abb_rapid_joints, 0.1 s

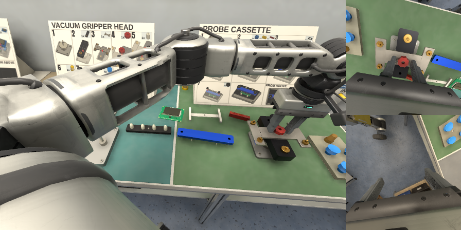R joints -6 122 7 114 -60 78 -79, 351 -370 207, 0 0 -100, 97 24 0, 110. L joints 87 -1 -87 59 -94 91 -90, 511 -38 90, 0 0 -100, -50 86 0, 39. Torso joints 406. Base. Head 36 46. Camera 105 48 430, 56 41 -72, 59 -80 0
T_ROB_R: MoveAbsJ [-5.7,121.6,7.4,114.3,-60.4,78.0,-78.8], vmax, fine, tool0;
T_ROB_R: g_MoveTo 110.0;
T_ROB_L: MoveAbsJ [86.9,-0.7,-86.7,58.6,-94.3,91.4,-90.5], vmax, fine, tool0;
T_ROB_L: g_MoveTo 38.9;
Set_torso [405.6];
Set_base [0.0,0.0,0.0];
Set_head [36.4,45.9];

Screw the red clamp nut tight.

T_ROB_R: MoveAbsJ [-5.8,121.6,7.3,114.4,-60.6,77.8,-78.7], vmax, fine, tool0;
T_ROB_L: MoveAbsJ [85.9,-0.7,-85.5,58.7,-95.6,91.9,-62.6], vmax, fine, tool0;
Set_torso [406.6];
Set_head [36.3,45.8];
